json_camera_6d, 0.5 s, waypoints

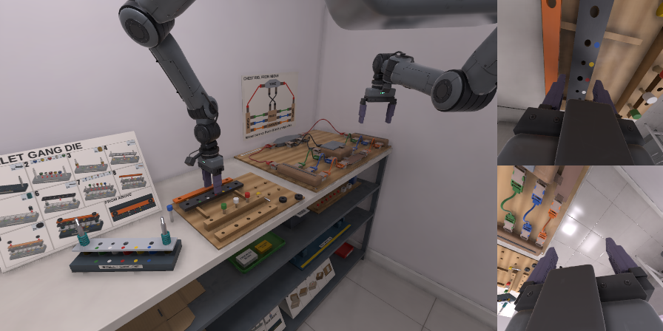R 506 -183 971, 2 92 40, 100 1 -8, 94. L -133 78 893, 3 91 40, 67 28 -69, 54. Base. Camera 490, -2 -92 -40
{"right": {"position": [0.506, -0.183, 0.971], "rotation": [0.075, -0.403, 0.912, 0.997, 0.010, -0.078], "gripper": 0.094}, "left": {"position": [-0.133, 0.078, 0.893], "rotation": [0.745, -0.287, 0.603, 0.667, 0.284, -0.689], "gripper": 0.054}, "base": [0.000, 0.000, 0.000]}

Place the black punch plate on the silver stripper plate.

{"right": {"position": [0.506, -0.183, 0.971], "rotation": [0.075, -0.403, 0.912, 0.997, 0.010, -0.077], "gripper": 0.094}, "left": {"position": [-0.132, 0.107, 0.905], "rotation": [0.744, -0.287, 0.603, 0.667, 0.285, -0.688], "gripper": 0.054}, "base": [0.000, 0.000, 0.000]}
